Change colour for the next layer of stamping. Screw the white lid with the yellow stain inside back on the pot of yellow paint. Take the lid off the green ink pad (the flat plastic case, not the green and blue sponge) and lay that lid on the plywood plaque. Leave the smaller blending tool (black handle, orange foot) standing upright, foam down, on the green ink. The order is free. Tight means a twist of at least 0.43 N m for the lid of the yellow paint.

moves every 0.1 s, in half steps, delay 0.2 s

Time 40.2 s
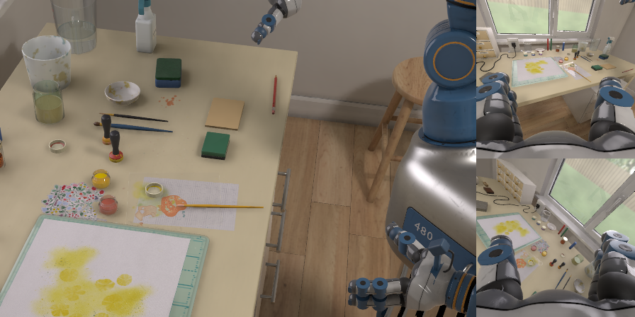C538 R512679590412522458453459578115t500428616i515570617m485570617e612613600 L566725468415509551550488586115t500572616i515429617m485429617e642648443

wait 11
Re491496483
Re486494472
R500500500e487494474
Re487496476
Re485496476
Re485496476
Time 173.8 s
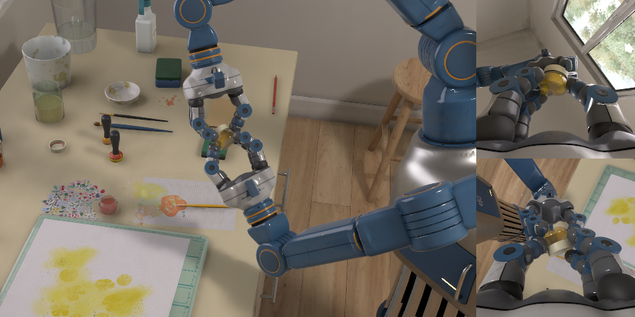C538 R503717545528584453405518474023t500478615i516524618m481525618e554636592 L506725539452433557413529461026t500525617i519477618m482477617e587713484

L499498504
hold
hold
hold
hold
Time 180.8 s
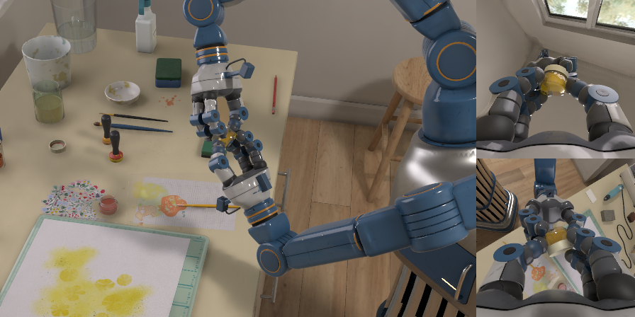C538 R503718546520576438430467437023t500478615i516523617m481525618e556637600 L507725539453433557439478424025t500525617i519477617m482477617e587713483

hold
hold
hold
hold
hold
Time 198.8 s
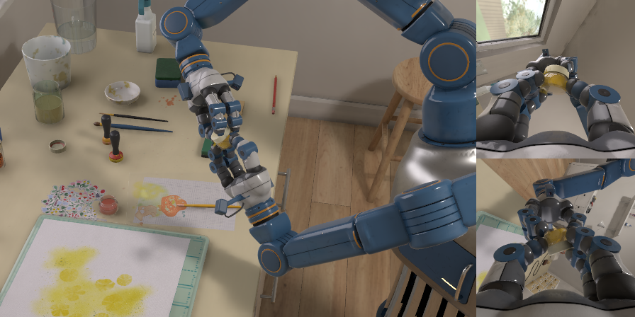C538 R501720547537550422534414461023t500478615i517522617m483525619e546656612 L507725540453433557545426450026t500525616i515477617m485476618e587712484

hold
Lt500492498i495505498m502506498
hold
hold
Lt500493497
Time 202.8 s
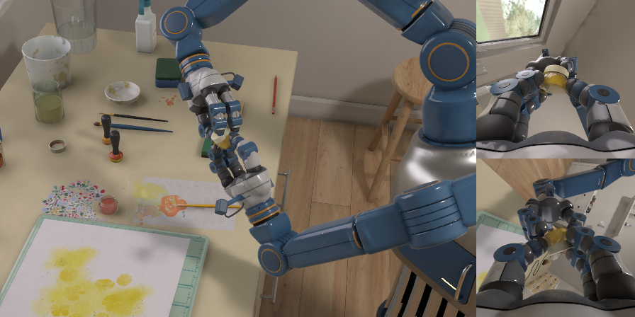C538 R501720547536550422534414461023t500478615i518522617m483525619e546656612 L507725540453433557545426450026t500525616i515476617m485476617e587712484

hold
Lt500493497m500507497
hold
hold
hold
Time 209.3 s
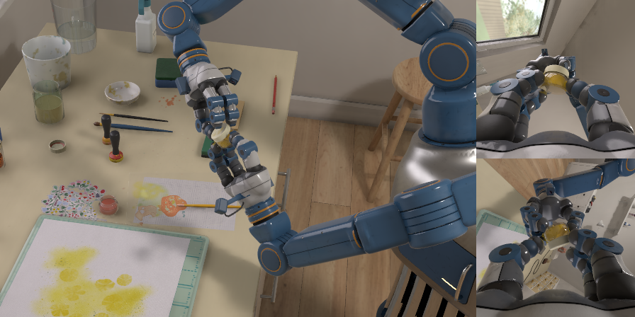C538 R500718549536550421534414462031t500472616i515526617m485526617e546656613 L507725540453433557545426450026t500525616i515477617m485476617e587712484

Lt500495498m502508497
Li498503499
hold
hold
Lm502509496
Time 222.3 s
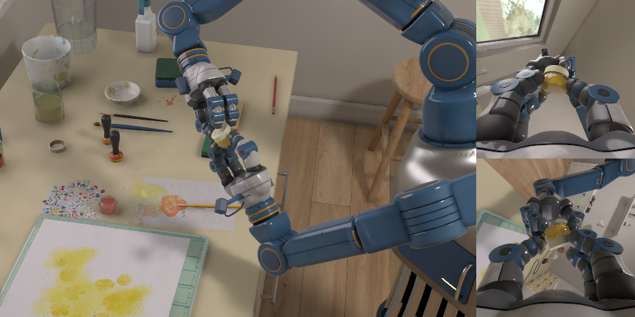C538 R500718549536550421534414462031t500472616i515526617m485526617e546656613 L507725540453433557545426450026t500525616i515476618m485476617e587712484

Li498502498
hold
hold
Lm503509496
hold
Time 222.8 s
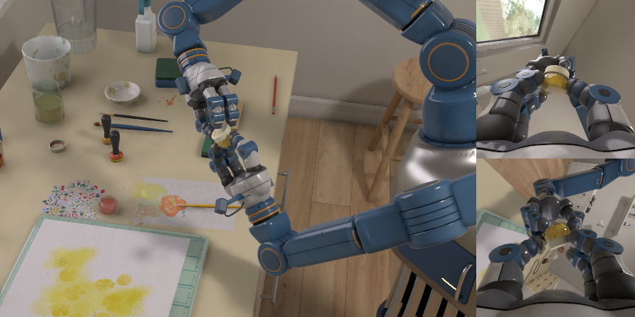C538 R500718549536550421534414462031t500472616i515526617m485526617e546656613 L507725540453433557545426450026t500525615i515476617m485476617e587712484

Lt500495499
hold
hold
hold
hold
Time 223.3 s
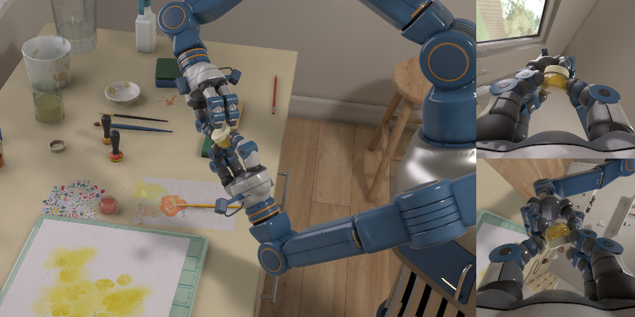C538 R500718549536550421534414462031t500472616i515526617m485526617e546656613 L507725540453433557545426450027t500525616i515476617m485476617e587712484

hold
Li499503500
hold
hold
Lt500495498m503510495
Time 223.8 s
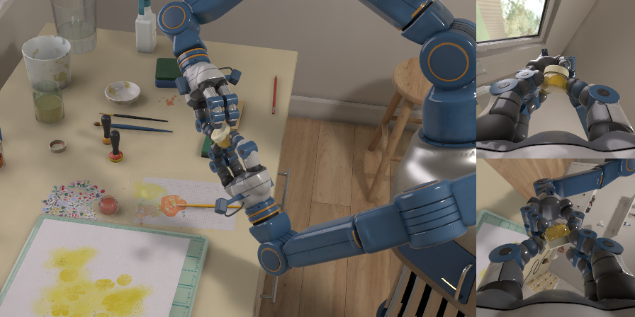C538 R500718549536550421534414462031t500472616i515526617m485526617e546656613 L507725540453433557545426450026t500525616i515476617m485476617e587712484

hold
hold
hold
hold
Li498502499
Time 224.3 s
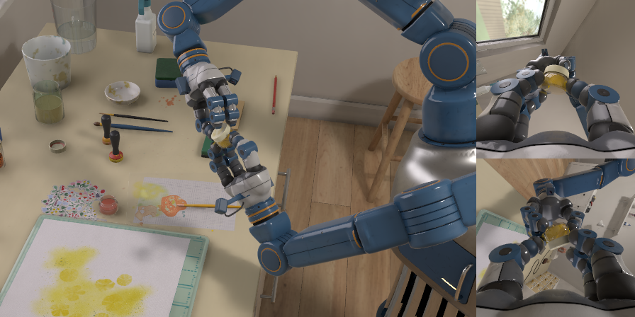C538 R500718549536550421534414462031t500472616i515526617m485526617e546656613 L507725540453433557545426450026t500525616i516477618m485476617e587712484

hold
hold
hold
Li498502499m502510496
Lm502510495
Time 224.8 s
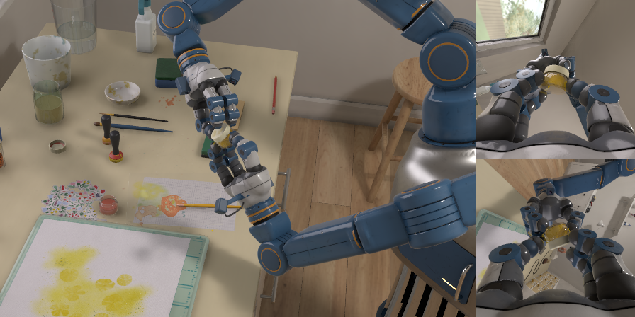C538 R500718549536550421534414462031t500472616i515526617m485526617e546656613 L507725540453433557545426450026t500525616i516477618m485476617e587712484

hold
hold
hold
hold
hold
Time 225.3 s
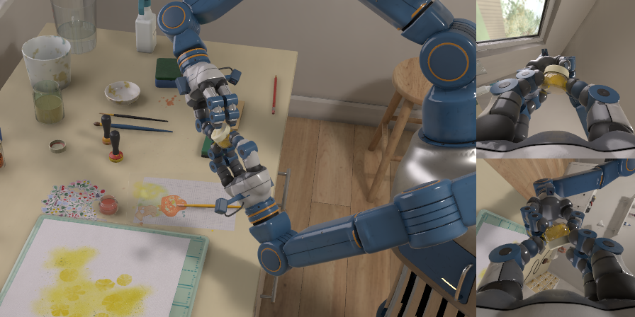C538 R500718549536550421534414462031t500472616i515526617m485526617e546656613 L507725540453433557545426450026t500525616i515476617m485476618e587712484

Lt500495497i497502498
hold
hold
Li498502499
Lt500497499i498500500m502509496
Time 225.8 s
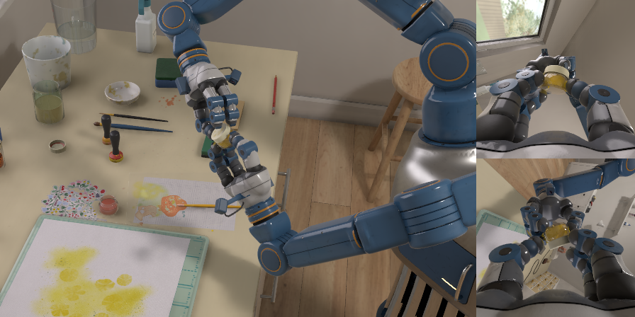C538 R500718549536550421534414462031t500472616i515526617m485526617e546656613 L507725540453433557545426450026t500525615i515476617m485476617e587712484

Lt500498499i500501500m501504498
Lm500503499
hold
hold
Lt500498500
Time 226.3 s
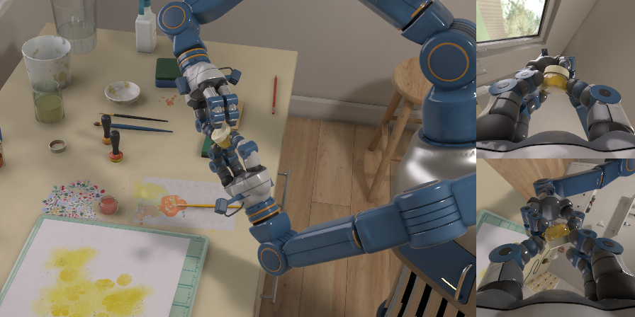C538 R500718549536550421534414462031t500472616i515526617m485526617e546656613 L507725540453433557545426450027t500525615i515476617m485476617e587712484

hold
hold
hold
hold
hold
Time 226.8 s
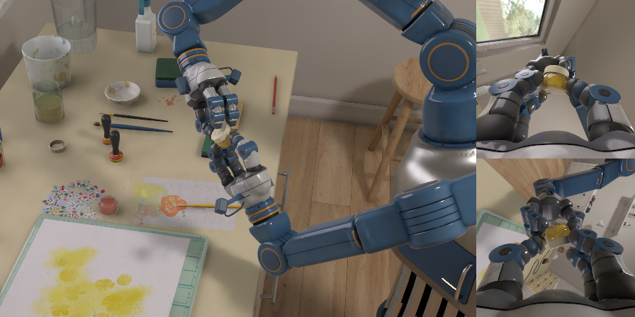C538 R500718549536550421534414462031t500472616i515526617m485526617e546656613 L507725540453433557545426450027t500525616i515476617m484476618e587712484

hold
R500496502t500496500i500505500m500505500
R499496506t500494500i500507500m500507500
R496494509
R496492511502500500500 Li499502499m502503499
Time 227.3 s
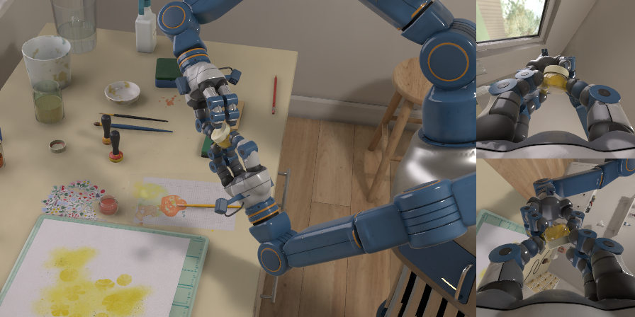C538 R500718549536550421534414462032t500472616i515526617m485527617e546656613 L507725540453433557545426450027t500525616i515476617m484476618e587712484

R496490511506502499500 L500498500500498502500
R494488509509502496500 L500498500498498502500
R495490505517504493500 L502498500498498502500
R496492501523506491500 L500500500496496503500
R497490496529508490500 L500500500497496505500t500499499i499501500e497496507
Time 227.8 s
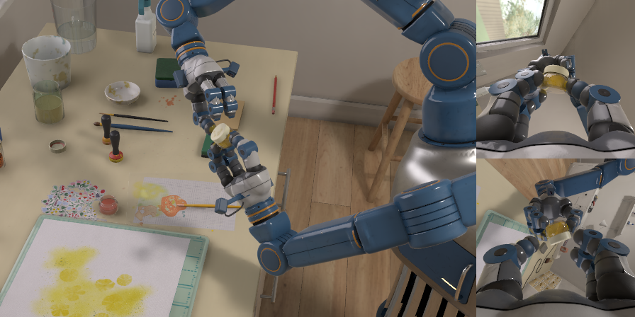C538 R499716552536553423533415458044t500466616i515532617m485533617e547655612 L507725540453433557546426450027t500525616i515476617m485476618e587712485

R497490494534508487500 L500498502497496505500
R497492494536510487500 L500498502497494505500
R497492493534510487500
R498492492534508487500 L502500500496496503500
R498494492536508487500 L502500500497494505500
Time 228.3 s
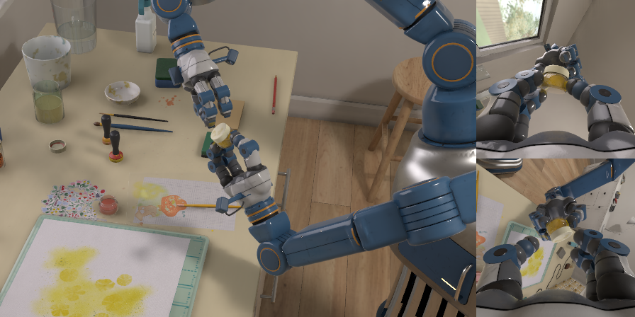C538 R497714551537568437520428433044t500466616i515533617m485533617e547649605 L507725540453432557551427455027t500526615i515476617m485476618e586711485

R498496490537510489500 L500500500497496505500
R500496490534510487500 L500500502497496505500
R500496492534508487500 L500498502497496505500
R500498490534508487500 L500498502496496503500
R502500487534510487500 L500498500496496503500
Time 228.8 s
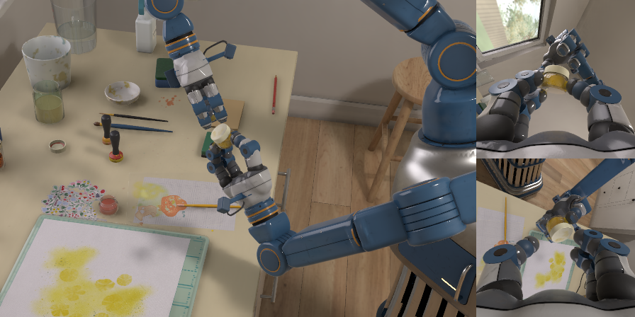C538 R497712549542581459506452412044t500466616i515533617m485533617e545647594 L507725540453432557555427459027t500526615i515476617m485476618e586712485

R502498489536510487500 L502500500497494505500
R502498489536508487500 L502500500497494505500
R500500488534508487500 L500500500496496503500
R502502489530508488500 L500498500496496503500
R502502491527506491500 L500498502499496504500
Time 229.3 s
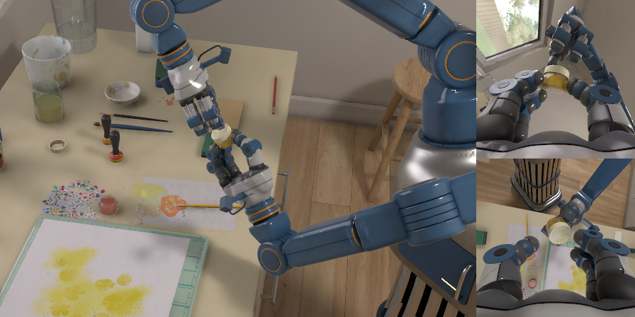C538 R497712546550585483494484401044t500466616i515533617m485533617e541651582 L507725540453432557559428464027t500526615i515476617m485476618e587711485

R503500495519504494500
R502500498511502496500
R502500500 L502498500498500500500
hold
R502498500500500500500
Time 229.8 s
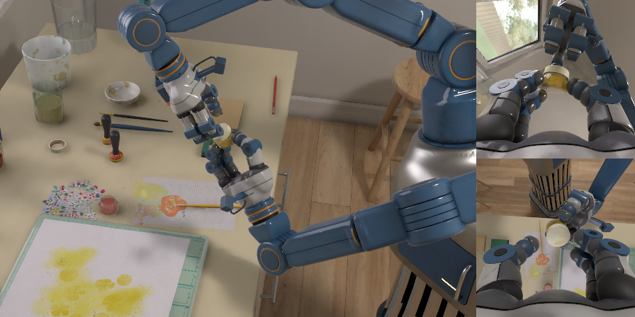C538 R497712544556583499488506401044t500466616i515533617m485533617e538657573 L507725540453432556562429466027t500526615i515476617m485476618e586712485

hold
hold
hold
hold
hold
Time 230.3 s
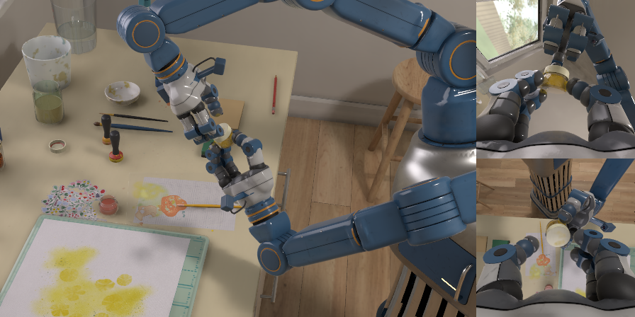C538 R497712544556583499488507401044t500466616i515533617m485533617e538657573 L507725540453433557562429467027t500526615i515476617m485476618e586711485

hold
hold
hold
hold
hold
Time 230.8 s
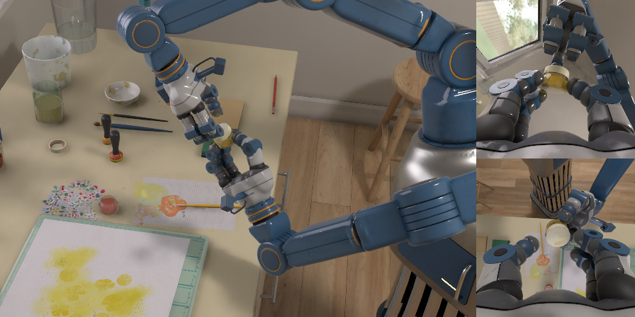C538 R497712544556583499488507401044t500466616i515533617m485533617e538657573 L507725540453433557562429467027t500526615i515476617m485476618e586711485

hold
hold
hold
hold
hold
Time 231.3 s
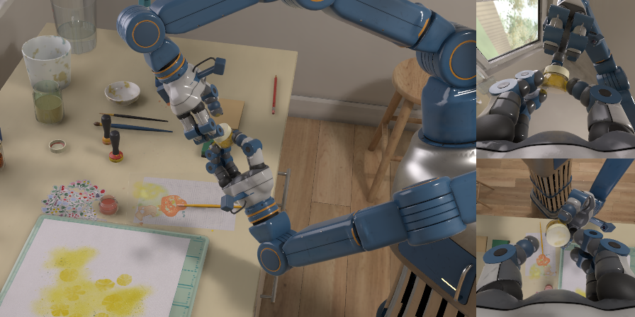C538 R497712544556583499488507401044t500466616i515533617m485533617e538657573 L507725540453433557562429467027t500526615i515476617m485476618e586711485

hold
hold
hold
hold
hold
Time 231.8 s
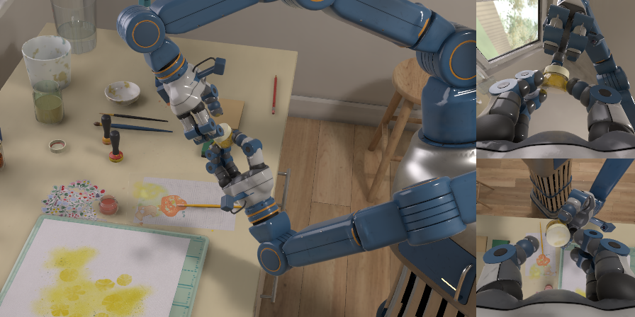C538 R497712544556583499488507401044t500466616i515533617m485533617e538657573 L507725540453433557562429467027t500526615i515476617m485476618e586711485

hold
hold
hold
hold
R502500500502500500500
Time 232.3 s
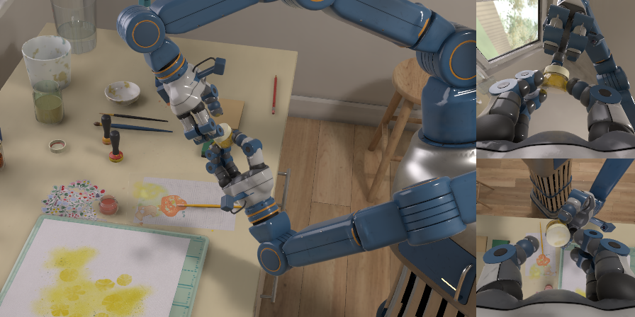C538 R497712544556583499488507401044t500466616i515533617m485533617e538657573 L507725540453433557562429467027t500526615i515476617m485476618e586711485

R504502499504498499500
R506504499506498499500
R508506498508498498500
R508508498508496498500
R508508498508496498500
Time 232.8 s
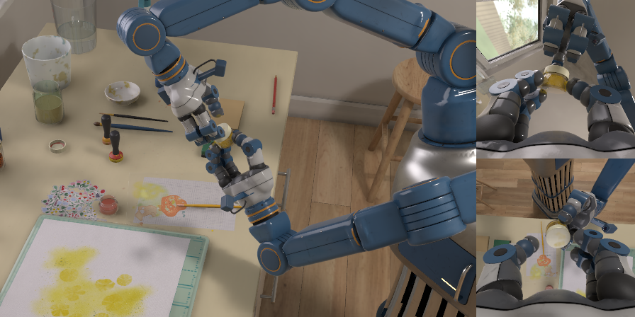C538 R498713543556583502489510401044t500466616i515533617m485533617e538657572 L507725540453433557562429467027t500526615i515476617m485476618e586711485

R508508498
R508508500
R507506503
R504504501500500500500
R504504501
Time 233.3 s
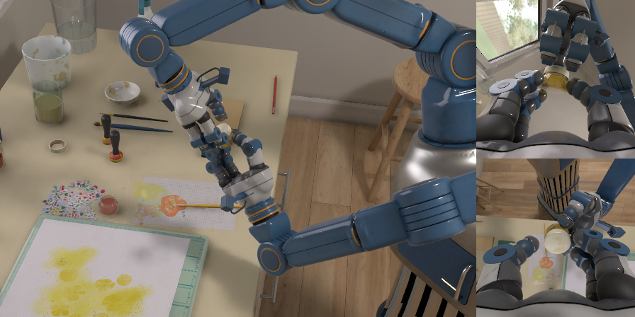C538 R500715543557582507491515402044t500466616i515533617m485533617e538657571 L507725540453433557562429467027t500526615i515476617m485476618e586711485

hold
hold
hold
Rt500506500i500495500m500495500
R500500500
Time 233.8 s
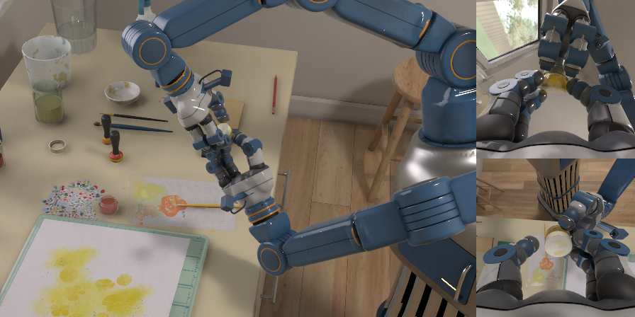C538 R500716543557582507491515402044t500466616i515533617m485533617e539656571 L507725540453433557562429467027t500526615i515476617m485476618e586711485

Rt500506500i500495500
Rt500506500i500495500m500495500
Rt500506500i500495500m500495500
Rt500506500i500497500m500495500
Rt500502499i500499500m500499500
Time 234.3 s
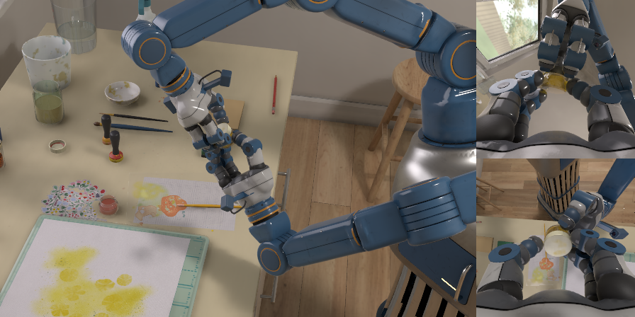C538 R500716543557582507491515402033t500472616i515528618m485528617e539657571 L507725540453433557562429467027t500526615i515476617m485476618e586711485

R502500500t500504498i500497499m500498499
Rt500506497i500494498m501496498
Rt500506497
Rt500507497i500493497m501494498
R502500500
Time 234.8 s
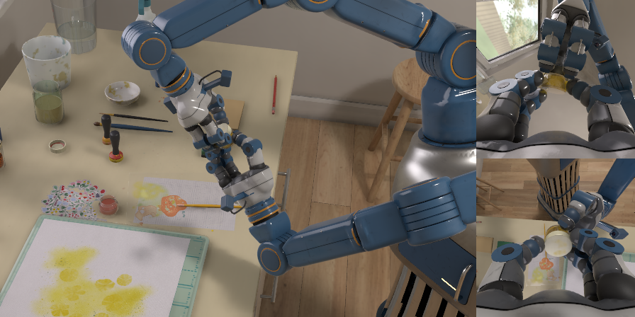C538 R500716543557582507491515402030t500474616i515527618m484527618e539657571 L507725540453433557562429467027t500526615i515476617m485476618e587711485

Ri499494498
R502500500
hold
hold
hold
